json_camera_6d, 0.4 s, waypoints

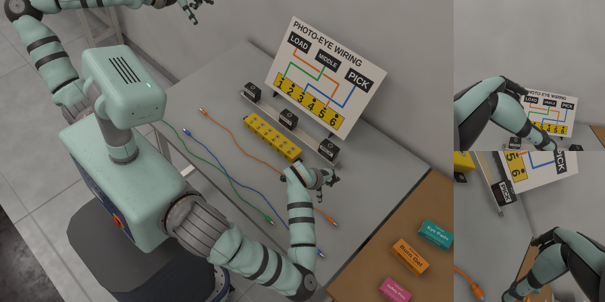R 331 123 1216, 40 67 62, 68 -67 29, 60, tips 13 -11 103, 13 88 104, 5 36 62. L -69 -407 1094, 78 59 22, -45 76 -47, 60, tips 13 11 103, 13 -88 104, 5 -36 63. Base. Camera 1212, 0 -56 -83
{"right": {"position": [0.331, 0.123, 1.216], "rotation": [-0.612, -0.309, 0.728, 0.682, -0.672, 0.288], "gripper": 0.060, "thumb": [0.013, -0.011, 0.103], "index": [0.013, 0.088, 0.104], "middle": [0.005, 0.036, 0.062]}, "left": {"position": [-0.069, -0.407, 1.094], "rotation": [0.445, -0.267, -0.855, -0.446, 0.762, -0.470], "gripper": 0.060, "thumb": [0.013, 0.011, 0.103], "index": [0.013, -0.088, 0.104], "middle": [0.005, -0.036, 0.063]}, "base": [0.000, 0.000, 0.000]}

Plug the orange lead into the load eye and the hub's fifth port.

{"right": {"position": [0.329, 0.162, 1.216], "rotation": [-0.556, -0.148, 0.818, 0.724, -0.569, 0.389], "gripper": 0.060, "thumb": [0.013, -0.010, 0.103], "index": [0.014, 0.089, 0.104], "middle": [0.005, 0.036, 0.062]}, "left": {"position": [-0.069, -0.407, 1.094], "rotation": [0.444, -0.266, -0.855, -0.447, 0.762, -0.469], "gripper": 0.060, "thumb": [0.013, 0.010, 0.103], "index": [0.014, -0.089, 0.104], "middle": [0.005, -0.036, 0.062]}, "base": [0.000, 0.000, 0.000]}
